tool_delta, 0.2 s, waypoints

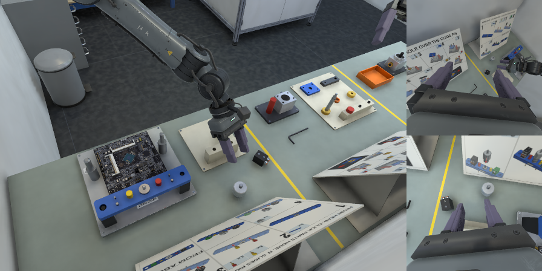R 141 618 428, 39 79 -47, -70 -8 -71, 46. L 472 324 534, -33 66 -67, -94 -14 32, 94. Base. Camera 1563, 5 79 62, 100 -7 0

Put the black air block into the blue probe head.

R511454516507487496500 L500500500
